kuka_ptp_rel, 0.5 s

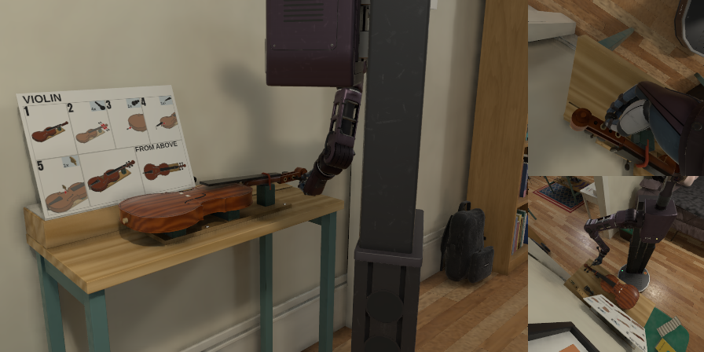R joints -20 74 -68 101 -42 -67 -21, 172 -486 877, 74 -67 -5, -2 6 -100, 4, tips 13 30 104, 20 46 106, 6 47 105, -8 36 47, -18 36 42. Torso joints 832. Base. Camera -152 895 1248, 30 -92 -24, -95 -31 -1

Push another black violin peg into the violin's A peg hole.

PTP_REL {A1 -0.06, A2 0.01, A3 -0.02, A4 0.06, A5 -0.05, A6 -0.11, A7 0.03}
GRIP(28.2)
SET_thumb({thumb_x -0.2, thumb_y -11.9, thumb_z 1.2})
SET_index({index_x 0.3, index_y 13.8, index_z -0.1})
SET_middle({middle_x 0.2, middle_y 13.8, middle_z 0.4})
SET_ring({ring_x 0.2, ring_y -1.4, ring_z 5.2})
SET_little({little_x -0.3, little_y -1.2, little_z 3.3})
